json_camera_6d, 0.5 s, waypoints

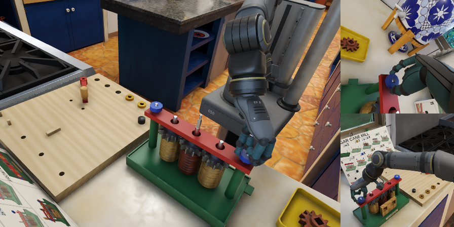R 146 79 435, -11 79 61, 23 62 -75, 8, tips 2 25 105, 24 53 106, 5 38 59. Base. Camera 471, 11 -79 -61
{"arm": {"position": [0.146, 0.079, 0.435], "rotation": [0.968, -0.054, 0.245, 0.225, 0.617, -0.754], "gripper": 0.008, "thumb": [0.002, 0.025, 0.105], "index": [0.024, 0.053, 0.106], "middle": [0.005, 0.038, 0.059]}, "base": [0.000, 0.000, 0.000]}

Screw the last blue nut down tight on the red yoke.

{"arm": {"position": [0.146, 0.079, 0.436], "rotation": [0.968, -0.053, 0.245, 0.225, 0.618, -0.754], "gripper": 0.000, "thumb": [0.015, 0.033, 0.102], "index": [0.015, 0.043, 0.102], "middle": [0.005, 0.038, 0.059]}, "base": [0.000, 0.000, 0.000]}
